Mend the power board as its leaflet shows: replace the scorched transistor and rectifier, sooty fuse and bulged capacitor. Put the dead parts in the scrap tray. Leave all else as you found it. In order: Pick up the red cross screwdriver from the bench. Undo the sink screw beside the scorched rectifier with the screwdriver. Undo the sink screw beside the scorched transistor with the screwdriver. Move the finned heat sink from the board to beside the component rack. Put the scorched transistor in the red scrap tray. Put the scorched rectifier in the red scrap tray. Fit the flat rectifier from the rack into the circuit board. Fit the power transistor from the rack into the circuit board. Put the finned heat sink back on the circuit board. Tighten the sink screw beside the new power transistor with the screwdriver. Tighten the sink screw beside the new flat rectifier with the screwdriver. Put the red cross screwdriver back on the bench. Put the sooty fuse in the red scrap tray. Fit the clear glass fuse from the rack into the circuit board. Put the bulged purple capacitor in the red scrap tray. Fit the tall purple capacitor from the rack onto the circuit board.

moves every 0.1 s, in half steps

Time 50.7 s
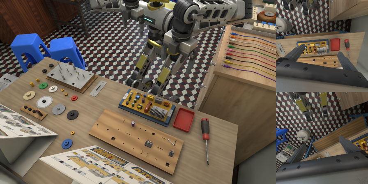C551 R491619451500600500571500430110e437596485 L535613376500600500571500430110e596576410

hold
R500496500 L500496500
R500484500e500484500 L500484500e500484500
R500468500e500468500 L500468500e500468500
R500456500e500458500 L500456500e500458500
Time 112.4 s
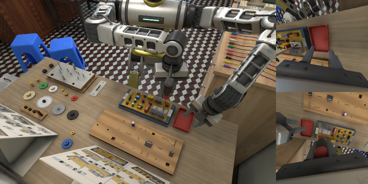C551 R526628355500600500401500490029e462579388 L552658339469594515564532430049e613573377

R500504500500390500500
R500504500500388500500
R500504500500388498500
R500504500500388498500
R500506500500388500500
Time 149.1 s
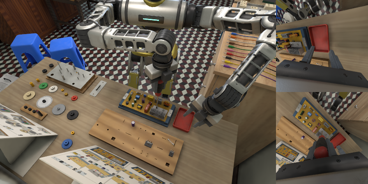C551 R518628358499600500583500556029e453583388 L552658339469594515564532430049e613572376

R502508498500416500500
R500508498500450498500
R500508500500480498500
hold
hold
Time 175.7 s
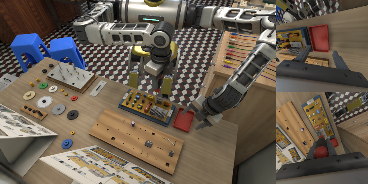C551 R516621359500600500562500578029e451579389 L552658339469594515564532430073e613572377

R447488525500510500500
R437498530502512500500
R432502531502512500500e432498521 L500498500
R432504531500512500500 L504492500498498498500
R432502531500512500500 L510484501496496496500
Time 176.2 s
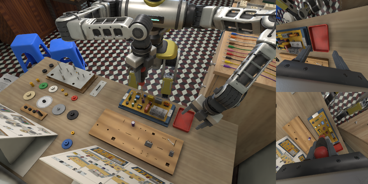C551 R501620366500600500570500572029e433579394 L552657338469594515564532430073e613572377

R432502531502512500500 L516472500495496493500
R432504531502512502500 L520464500493494493500
R432506531500512502500 L520460500493494493500
R432504531500512500500 L520458502493494493500
R433504529502512500500 L520458500493494491500
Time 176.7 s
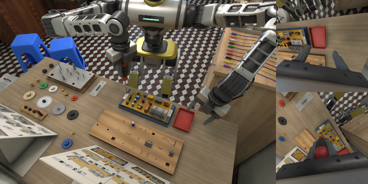C551 R481621376500600499578500563029e416582404 L557647339475597507570523432073e617566383

R433506529502512500500 L518460500493494491500
R432504531500512500500 L520460500493494491500
R430502533500512500500 L520460500493494491500
R430502533502512500500e451502563 L520460500493494491500
R432502531502512502500 L520460500493492493500
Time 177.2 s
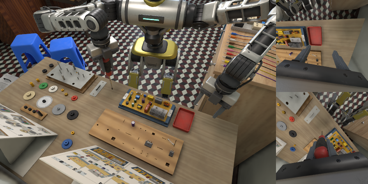C551 R462622384500600500585500553029e401584420 L562636338482598498575513435073e620560389

R434502532500512502500 L522460500493494493500
R436504534500512500500 L522460500495494491500
R434504534500512500500 L520458498493494491500
R436504532500512500500 L520460500493494491500
R449502525500510500500 L516468502495494493500
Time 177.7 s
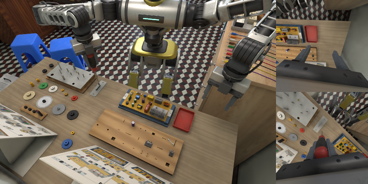C551 R446623392500600500590500544029e391587439 L568626338489599491579504439073e623556395

R464502516502506500500 L512476499496496496500
R481502506 L506488499
R494500501
hold
L500500500
hold
L502500500
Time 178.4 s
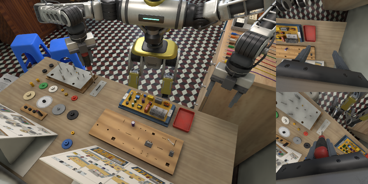C551 R439624396500600500591500541029e390588445 L570622338492599489581500441073e623555396

L506500499498498500500
L512498499498494500500
L518498500498492502500
L524498498498488504500
L530498499500486504500e516506522
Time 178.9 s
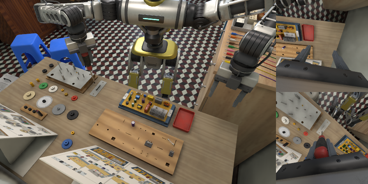C551 R439624396500600500591500541029e390588445 L573622338491599487583500445073e626557399

L536498500498484504500
L538500502498482504500e521512528
L540504504497480506500
L540506504499480508500e525518529
L538508506499478510500
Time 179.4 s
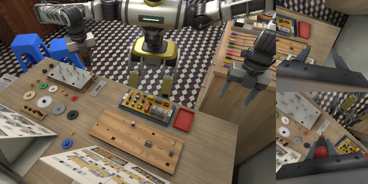C551 R439624396500600500591500541029e390588444 L583622338489598483591504459073e632561406

L535512508499478510500e525528531
L531518509501478512500
L523522508501478514500e524540525
L515526508503480514500
L505530509502482516500
